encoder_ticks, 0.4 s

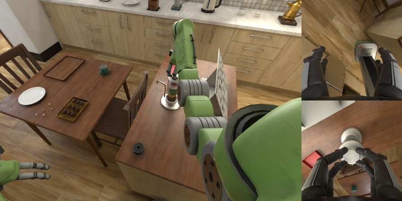R joints 27 49 23 41 119 150 -20, 609 -466 244, 0 0 -100, -37 93 0, 17, tips 20 -16 146, 18 17 146, -18 18 146, -18 -19 146. L joints 18 -37 96 57 70 -159 141, 416 306 202, 0 0 -100, 0 -100 0, 126, tips 18 74 147, 18 -74 147, -18 -74 147, -18 74 147. Torso joints 831. Base. Head -28 50. Camera 101 -38 794, 57 -30 -77, -47 -88 0
2354,2605,2313,2513,3396,3750,1822,17,20,-16,146,18,17,146,-18,18,146,-18,-19,146,2255,1629,3144,2700,2839,241,3656,126,18,74,147,18,-74,147,-18,-74,147,-18,74,147,831,0,0,2048,1729,2616

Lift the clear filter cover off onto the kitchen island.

2354,2580,2396,2434,3441,3695,1300,2,18,9,133,18,-19,125,-18,-18,126,-18,18,126,2255,1629,3141,2703,2838,242,3654,126,18,74,147,18,-74,147,-18,-74,147,-18,74,147,832,0,0,2048,1731,2616
